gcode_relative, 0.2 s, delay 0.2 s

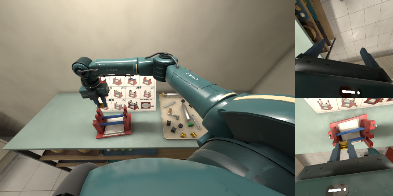R 522 -20 184, 0 0 -100, -39 -92 0, 22. L 275 419 253, 0 0 -100, -50 87 0, 110. Base. Head -31 43. Camera 100 -43 562, 62 -38 -69, -52 -86 0

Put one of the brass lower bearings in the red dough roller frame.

T1 G91 G1 X1.1 Y4.3 Z-16.4 A0.0 B0.0 C0.0 S0.0
